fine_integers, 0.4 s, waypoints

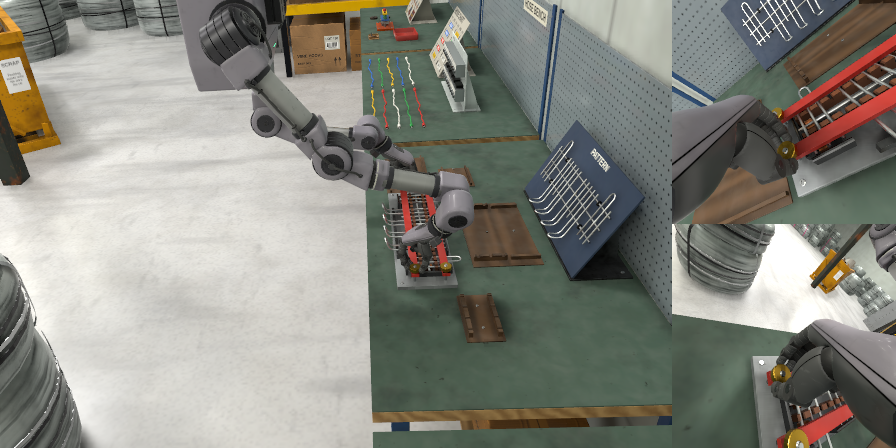R 427 -214 60, 0 0 -100, -81 58 0, 23, tips 14 29 124, 22 67 125, 5 66 125, -11 40 62, -27 38 56. L 418 250 60, 0 0 -100, -100 -8 0, 23, tips 16 -27 124, 22 -65 126, 5 -65 125, -11 -40 62, -27 -37 56. Base. Camera 341 -1437 955, -8 85 -52, 100 5 -7
42691,-21415,5974,14386,-27904,-9,2307,1411,2867,12396,2226,6710,12537,500,6638,12506,-1138,4003,6234,-2712,3767,5603,41802,25035,5962,23036,-21357,15,2306,1561,-2706,12410,2205,-6499,12580,500,-6526,12505,-1138,-3993,6164,-2704,-3728,5605,0,0,0

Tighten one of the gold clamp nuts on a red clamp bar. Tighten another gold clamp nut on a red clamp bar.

42624,-21434,5872,4114,-31131,-19,835,1574,4131,12089,2128,6029,12391,500,6051,12311,-1141,4053,5804,-2714,3816,5307,41747,25081,5898,14511,-27846,-4,779,1650,-4005,12111,2105,-5598,12377,500,-6017,12333,-1140,-4094,5807,-2705,-3779,5351,1,-1,-1
